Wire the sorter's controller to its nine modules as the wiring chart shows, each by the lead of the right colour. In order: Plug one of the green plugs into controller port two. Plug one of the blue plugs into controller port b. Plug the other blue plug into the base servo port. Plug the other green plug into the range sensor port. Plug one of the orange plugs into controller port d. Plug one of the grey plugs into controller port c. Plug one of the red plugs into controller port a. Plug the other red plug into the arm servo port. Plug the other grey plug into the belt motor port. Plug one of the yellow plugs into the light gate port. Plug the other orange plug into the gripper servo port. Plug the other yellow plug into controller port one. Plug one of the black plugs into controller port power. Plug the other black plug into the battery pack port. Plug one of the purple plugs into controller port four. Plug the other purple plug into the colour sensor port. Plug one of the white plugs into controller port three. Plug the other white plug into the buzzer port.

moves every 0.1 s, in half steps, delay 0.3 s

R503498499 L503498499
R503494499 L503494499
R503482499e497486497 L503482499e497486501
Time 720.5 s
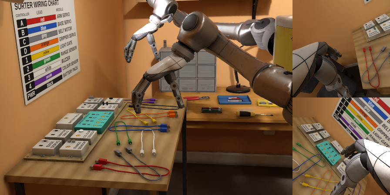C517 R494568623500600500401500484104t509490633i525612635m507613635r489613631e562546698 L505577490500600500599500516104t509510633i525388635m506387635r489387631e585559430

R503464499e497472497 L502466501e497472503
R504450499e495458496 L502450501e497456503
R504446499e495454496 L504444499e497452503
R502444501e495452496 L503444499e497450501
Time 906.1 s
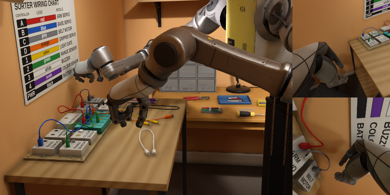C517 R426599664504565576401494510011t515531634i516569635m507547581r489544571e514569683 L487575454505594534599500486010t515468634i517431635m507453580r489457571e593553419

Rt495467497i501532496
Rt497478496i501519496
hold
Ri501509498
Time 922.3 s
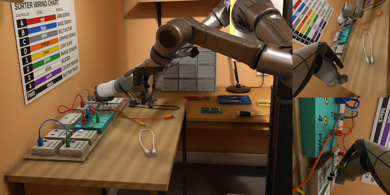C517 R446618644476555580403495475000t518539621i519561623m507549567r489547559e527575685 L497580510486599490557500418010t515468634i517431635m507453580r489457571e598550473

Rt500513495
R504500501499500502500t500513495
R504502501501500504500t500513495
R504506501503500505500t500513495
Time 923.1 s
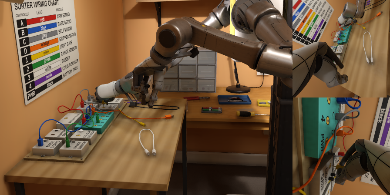C517 R446619644475554581403493475000t518539622i519561623m507549567r489547560e527576684 L497580510486599490557500418010t515468634i517431635m507453580r489457571e598550473

R501510503t500513495
R501514504t500513495
R501520504t500516493i503485492m500500501
R501524504t501519492i504482490e501502492
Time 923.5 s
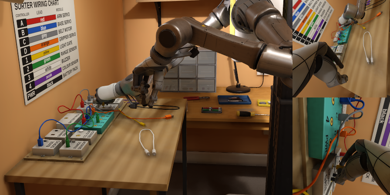C517 R446621644475554581403493475000t518539621i519561623m507549567r489547560e528577684 L497580510486599490557500418010t515468634i517431635m507453580r489457571e598550473

R503526505t501522490i504480488
R501520504t502525488i505478487
Rt502528486i505476484
Rt502529485i505475483
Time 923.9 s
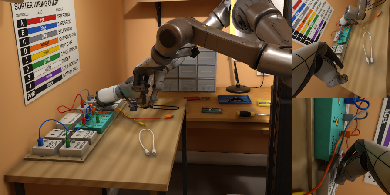C517 R446624644475553581404493475000t518539621i519560622m507549568r489547560e528577683 L497580510486598490557500418010t515468634i517431635m507453580r489457571e598550473

Rt502529485
Rt502529485i505475483
R503508505t501515494i503486493
R503502503t500499500i500499500
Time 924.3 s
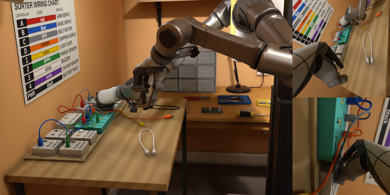C517 R446625644475553581404493475000t518539621i520560622m507549568r489547560e528577682 L497580510486599490557500418010t515468634i517431635m507453580r489457571e598550473

R504500501i498500500
R506498502t500499500i495501500
R503488505500500500500t500499500i499502500
R504482508i499502500
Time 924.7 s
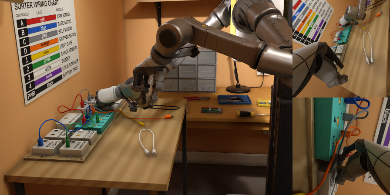C517 R446624644475553581404492475000t518538621i525560623m507549568r489547560e528577683 L497580510486598490557500418010t515468634i517431635m507453580r489457571e598550473

R503484505t500498500i499503500
hold
Rt500499500
Rt500501500m500500501
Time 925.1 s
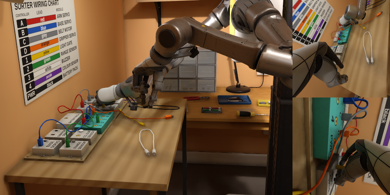C517 R446622644475554580404492475004t517536622i520563623m507549568r489547560e528577684 L497580510486599490557500418010t515468634i517431635m507453580r489457571e598550473

R504498501t500500501i499502500m500499506r500498505
Rt500499500m500498508r500497507
Rt500499500m500498508r500499507
R502498501t500499500i500501501m500500502r500499506
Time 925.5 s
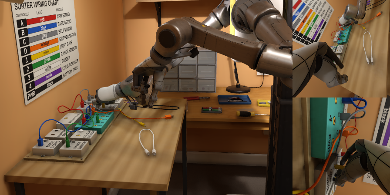C517 R446622644475554580404493475005t517535622i519565623m507548569r489547560e528577684 L497580510486599490557500418010t515468634i517431635m507453580r489457571e598550473

Rt500501501i500499501m500501505r500499505
Rt500504501i500496501
Rt501505500i501495500
Rt501506500i501494500
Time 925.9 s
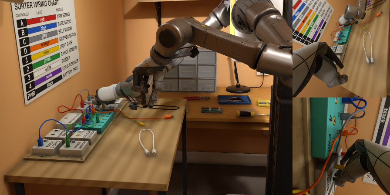C517 R446622644475554580404493475006t517535622i518567624m507547576r489545569e528577684 L497580510486599490557500418010t515468634i517431635m507453580r489457571e598550473

Rt500502499i500499499
Rt501512495i502488494m500500498r500500499
Rt503523489i505478486m500500496r500500497
Rt504531484i507471480
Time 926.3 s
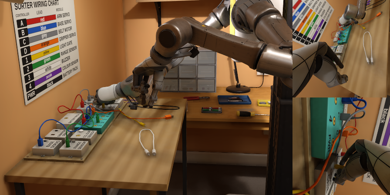C517 R446622644475554580404492475001t518538623i519564625m507547580r489544571e528577684 L497580510486599490557500418010t515468634i517431635m507453580r489457571e598550473

Rt503530485i506473481m500500497r500500497
R501502503t503530485i506473481m500500497r500500497
R501506503t503529485m500500497r500500497
R503514503t503527487i505475484m500500497r500500497
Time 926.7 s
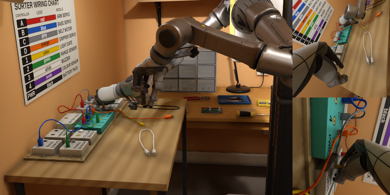C517 R446622644475554580404493475000t518540622i519562623m507547577r489544568e528577684 L497580510486599490557500418010t515468634i517431635m507453580r489457571e598550473

R501520503t504529485i506473482m500500497r500501497
R501522504t504529485i506473481m500500497r500501497
R501522504t504530484m500500497r500501497
Rt503530485m500500497r500501498
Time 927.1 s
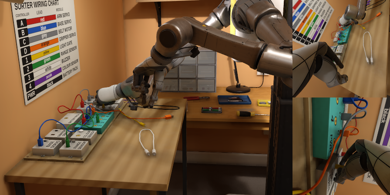C517 R446623644475554581404492475000t518540622i519562623m507547573r489544565e528577684 L497580510486599490557500418010t515468634i517431635m507453580r489457571e598550473

Rt504530485i506474483m500501497r500501498
Rt504530485r500502499
Rt504530485
Rt502523489i504480488 Lt500502500i500497500
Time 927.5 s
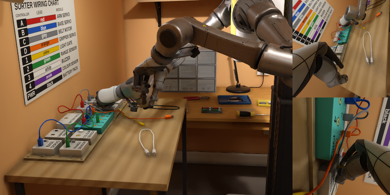C517 R446624644474553581404492475000t518540622i519561622m507548569r489546561e529578683 L497580510486598490557500418010t515468634i517431635m507453580r489457571e598550473

Rt501508497i502492497r500499500 Lt500503500
Rt500499500i500500501
Ri500501500
Ri499501500
Rt500499501i500501500
Rt499497501i499503500
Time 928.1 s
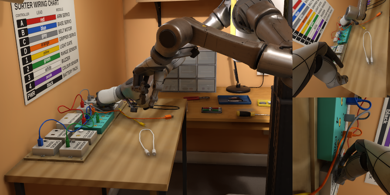C517 R446625644475554580404492475000t518539621i520561622m507549568r489546560e529578682 L497580510486599490557500418014t515470634i517428635m507453580r489457571e598550472

Rt499493501i499506500m500499504r500499503
Rt498492502i498508501m500498507r500499506
Rt498491503i499505501m500498508r500499506
R506504502t498491503m499500507r500499506 L502498507
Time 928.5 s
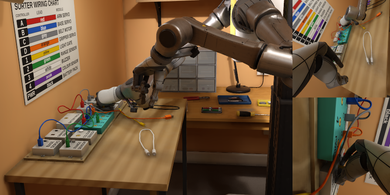C517 R446625644475554580404492475002t518538621i519563622m507549568r489546560e529578683 L497580510486599490557500418015t515471634i517428635m507453580r489457571e598550473

R509488490t498490504m499501505r500499505 L503506530504502495500
R513468479498500499500r500499504 L502514558508504488500
R512432475485500495500t500498501m500500502e484476510 L500524584513504481500
R512406483470500490500t501504499i500499500e481470534 L501530601516504478500
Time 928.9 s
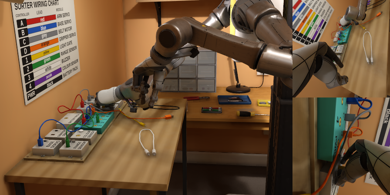C517 R446625644475554580404492475007t517535621i518570623m507546576r489544567e529578683 L497580510486599490557500418015t515471634i517428635m507453580r489457571e598550473

R518396514460500487500e487476565 L503532613516506476500
R529402547458500486500t501504499e502488589 L502532616516506476500
R537420575458502486500e518500605 L502532616516506476500
R542436591456502488500e534508610 L502534616518506476500e418544526
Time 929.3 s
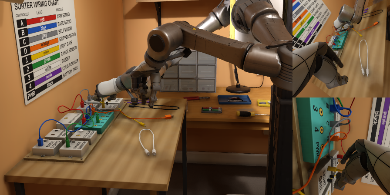C517 R448614640476563574403493475014t516528623i518570623m507547579r489543571e526574686 L497585526498600498555499416015t515471634i517428635m507453580r489457571e589549472

R545448601456502488500 L500536616518506476500e419562537
R546452603456502486500 L500536616517506474500e418568545
R546456605456502486500 L500536616517506474500e419572554
R546458605456502486500 L500536616516506476500e425574562
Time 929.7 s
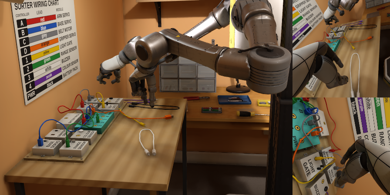C517 R455598651483584551403494477010t517532622i518570623m507547580r489543571e530574707 L498593550516598508551499414015t515471634i517428635m507453580r489457571e573552475

R546460605456502486500 L501536618514506475500e429574569
R546458605456502488500 L501536618514506475500e433572577
R546460605456504488500 L500538616514504475500
R546460603456504488500 L501538614514504475500
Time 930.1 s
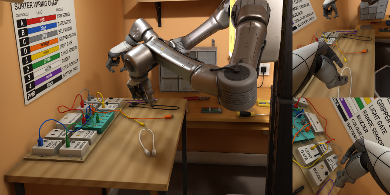C517 R463590668490596526402496478010t517532622i518570623m507547580r489543571e543577729 L498599571533593517547499412015t515471634i517428635m507453580r489457571e557566485

R544464598458502488500 L501536606512504477500
R540466591459502489500 L503534595511504478500
R534472576465502491500 L502530578510504482500
R527478559475502492500 L502524559508502488500
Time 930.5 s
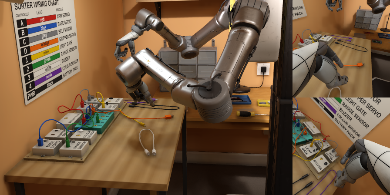C517 R473582690499600492402498481010t517532622i518570623m507547580r489543571e559577745 L499608598553581525543499410015t515471634i517428635m507453580r489457571e544579501

R517488533487500496500 L502514532504500495500
R507492511494500498500
hold
hold
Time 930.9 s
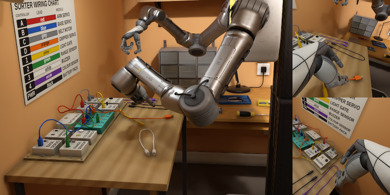C517 R479576704504595470402499483010t517532622i518570623m507547580r489543571e572576754 L499613614564572527540499408015t515471634i517428635m507453580r489457571e537587515

R503500499
hold
L519500506
L553502517
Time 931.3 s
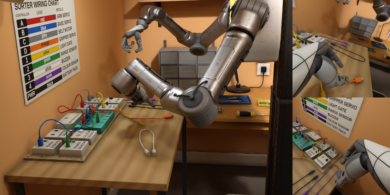C517 R481575707506594466402500483010t517532622i518570623m507547580r489543571e573575755 L500615616565571528540500408015t515471634i517428635m507453580r489457571e537588516

L579514528
L590532534503500499500
L572552525
L536568512
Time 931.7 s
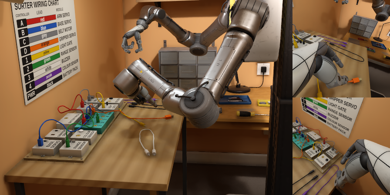C517 R481575707506594466401500483010t517532622i518570623m507547580r489543571e573576755 L502615617565571528540500408015t515471634i517428635m507453580r489457571e539589515

L508566502
L499550497
L499528497
L501510498499498502500
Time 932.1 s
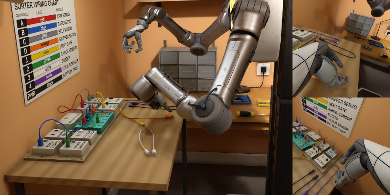C517 R481575707506594466401500483010t517532622i518570623m507547580r489543571e573576755 L517623623565571529540500408015t515471634i517428635m507453580r489457571e548595516

hold
hold
hold
Lt501496500i500502500
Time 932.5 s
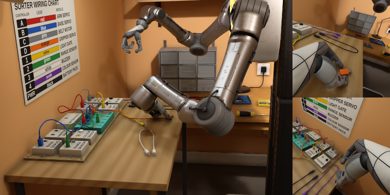C517 R481575707506594466401500483010t517532622i518570623m507547580r489543571e573576755 L517632623565570529540500408015t515471634i517428635m507453580r489457571e550597517

Lt501495500i500504500
Lt501495500
Lt501496500i500504500
Lt501496500i500504500
Lt501496500i500504500
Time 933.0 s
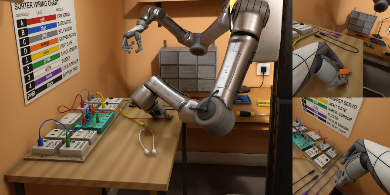C517 R481575707506594466401500483010t517532622i518570623m507547580r489543571e573576755 L517632623565571529541500409011t515469634i517429635m507453580r489457571e550597517

Lt500496500i500504500
Lt500493498i501507498
Lt502477491i504523490m500500497r500500497
Lt505462481i508537480
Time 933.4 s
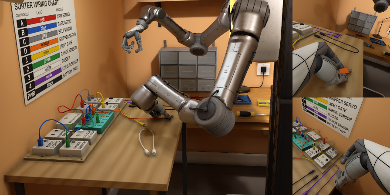C517 R481575707506594466401500483010t517532622i518570623m507547580r489543571e573576755 L517632623565571529541500409004t516464634i517434636m507453580r489457571e550597517

L503494499t506459477i509540476m500500496r500500497
L503488499t506458477i509540476m500500497r500500497
L501476498t505459477m500500497r500500497
L500464500t505460478m500500497r500500497e491496501
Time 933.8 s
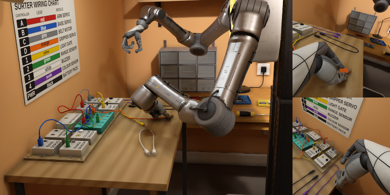C517 R481575707506594466401500483010t517532622i518570623m507547580r489543571e573576755 L517632623565571529541500409001t517462634i517436635m507452578r489457569e550597517

L502458501t505460478m500500497r500499497
L503462499t505461478i509541475m500500497r500499497
L503472499t505461478m500500497r500499497
L501486498t505460478m500500497
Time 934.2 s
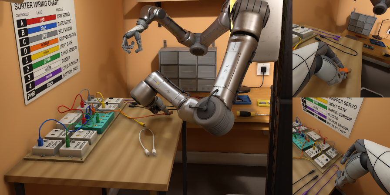C517 R481575707506594466401500483010t517532622i518570623m507547580r489543571e573576755 L517627623564571529541500409000t517460633i517435635m507452574r489456565e549596517

Lt505461478m500500497r500499498
L503498499t505461478i509542475m500499497
Lt505461478r500498499
L499484497499502504500t505461479
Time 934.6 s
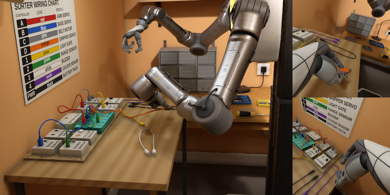C517 R481575707506594466401500483010t517532622i518570623m507547580r489543571e573576755 L517622623564571529541500409000t517460633i517435635m507452570r489455562e548595516

L491460495494506511500t504461479
L480434489491508520500t504461479
L468416483491512529500t504461479
L452414474489514532500t504461479
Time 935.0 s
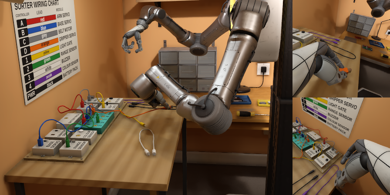C517 R481575707506594466401500483010t517532622i518570623m507547580r489543571e573576755 L516620623563572528540500408001t517460633i517435635m507451568r489453560e547595516

L436428464489514532500t504461479
L421452458489514532500t504461479
L414474453491514535500t504461479
L409488451491514535500t504461479
